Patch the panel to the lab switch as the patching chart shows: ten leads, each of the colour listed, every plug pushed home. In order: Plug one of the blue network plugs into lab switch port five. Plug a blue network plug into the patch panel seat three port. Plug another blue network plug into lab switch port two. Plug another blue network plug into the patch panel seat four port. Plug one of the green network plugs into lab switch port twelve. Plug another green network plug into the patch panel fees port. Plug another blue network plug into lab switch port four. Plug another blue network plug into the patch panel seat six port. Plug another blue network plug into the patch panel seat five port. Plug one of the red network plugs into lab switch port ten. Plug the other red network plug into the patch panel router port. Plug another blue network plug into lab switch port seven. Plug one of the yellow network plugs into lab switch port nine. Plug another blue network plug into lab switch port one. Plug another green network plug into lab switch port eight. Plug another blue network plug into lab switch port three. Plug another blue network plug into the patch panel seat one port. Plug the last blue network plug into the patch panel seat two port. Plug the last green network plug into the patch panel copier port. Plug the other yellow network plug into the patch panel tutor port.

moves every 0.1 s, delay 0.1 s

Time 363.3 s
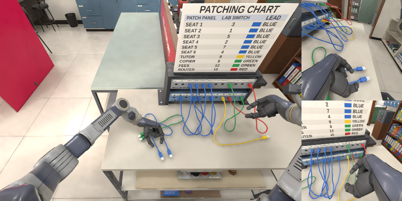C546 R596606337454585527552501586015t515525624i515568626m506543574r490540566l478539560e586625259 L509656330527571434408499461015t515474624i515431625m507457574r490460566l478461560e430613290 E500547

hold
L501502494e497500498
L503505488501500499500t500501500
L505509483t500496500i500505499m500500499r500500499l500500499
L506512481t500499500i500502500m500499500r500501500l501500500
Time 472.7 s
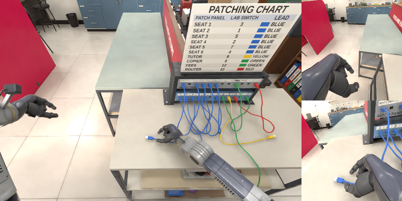C546 R513657340430570513518500598015t515526624i516568626m507544575r490540566l478539559e596622248 L410606337545585528554500416015t515474624i515432626m506457574r490460566l479461560e414624253 E500547

R500500499
R496502500
R490504501
R484507502
R480510502t500501500i500499500
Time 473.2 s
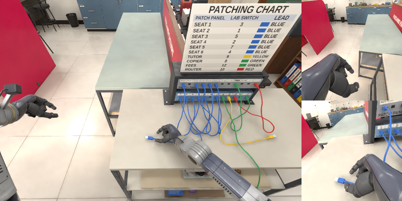C546 R511658340430570513518500598015t515526624i516568626m507544575r490540566l478539559e594623248 L410606337545585528554500416015t515474624i515432626m506457574r490460566l479461560e414624253 E500547

R484512502500500499500
R490512501t500505500i500495500
R495510500t500505500i500494500
R498507499t500505500i500493500
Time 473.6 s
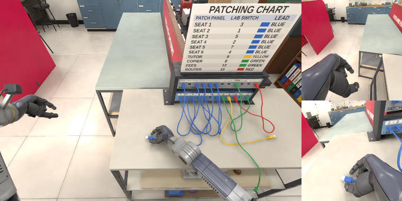C546 R504663341431571513518500598013t515527624i516566626m507544575r490541566l478539559e586627249 L410606337545585528554500416015t515474624i515432626m506457574r490460566l479461560e414624253 E500547

R501505499t499504500i500493500
Rt498505500i500493500
Rt499505500i501491499
R500505498t499503500i501490499
